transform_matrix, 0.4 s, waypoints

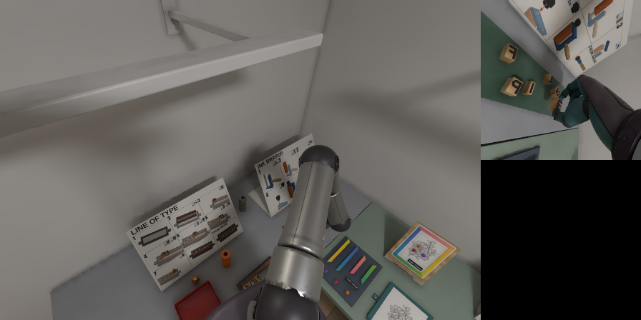R 327 -501 69, -8 -46 -89, 99 -17 0, 12, tips 15 28 124, 15 66 125, 7 44 63, -10 41 57, -22 41 51. Base. Camera 16 115 969, 65 -32 -69, -44 -90 0
matrix: 0.149 0.985 -0.082 0.327 0.873 -0.170 -0.457 -0.501 -0.464 -0.003 -0.886 0.069; gripper: 0.012; thumb: 0.015 0.028 0.124; index: 0.015 0.066 0.125; middle: 0.007 0.044 0.063; ring: -0.010 0.041 0.057; little: -0.022 0.041 0.051
base: 0.000 0.000 0.000

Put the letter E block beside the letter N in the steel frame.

matrix: 0.023 1.000 -0.004 0.325 0.884 -0.022 -0.467 -0.487 -0.467 0.007 -0.884 0.088; gripper: 0.000; thumb: 0.016 0.042 0.120; index: 0.017 0.052 0.121; middle: 0.007 0.044 0.064; ring: -0.010 0.041 0.058; little: -0.021 0.041 0.051
